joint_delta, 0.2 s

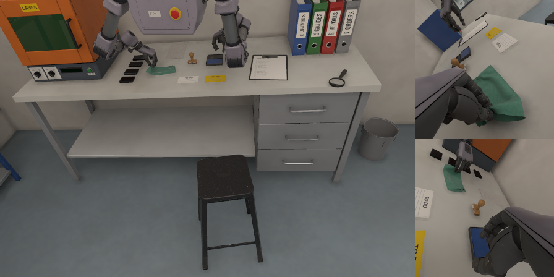R joints 5 5 99 -143 85 122, 435 -101 1011, 0 0 -100, 48 88 0, 38, tips 15 20 124, 23 73 125, 5 74 126, -11 40 66, -27 38 60. L joints -3 36 73 -103 74 83, 372 343 920, 1 -1 -100, -25 97 -1, 0, tips 15 -37 126, 21 -51 126, 5 -49 127, -11 -40 62, -27 -37 56. Torso joints 643. Base. Camera -1169 -470 1773, 71 23 -67, 23 -97 -9

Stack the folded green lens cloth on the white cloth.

R500500500500500500499t500500500i500500500m500500500r500501500l500501500 L501501507500503507501t506458479i498521490m500519488r500500497l500500499
